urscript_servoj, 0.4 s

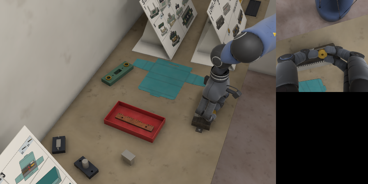R joints 150 37 -112 131 -71 46 92, 493 -138 44, 0 0 -100, -1 100 0, 15, tips 0 -21 158, 15 16 159, -15 16 160. Torso joints 238. Base. Camera 86 670 987, 50 -52 -69, -73 -69 -1
servoj([2.6214, 0.6441, -1.9489, 2.2858, -1.2438, 0.8072, 1.6021])
rq_move(230)
set_thumb([0.000, -0.021, 0.158])
set_index([0.015, 0.016, 0.159])
set_middle([-0.015, 0.016, 0.160])
set_torso([0.238])
set_base([0.000, 0.000, 0.0000])

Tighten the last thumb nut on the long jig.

servoj([2.6196, 0.6463, -1.9475, 2.2861, -1.2452, 0.8080, 1.7237])
rq_move(233)
set_base([0.000, 0.000, 0.0001])
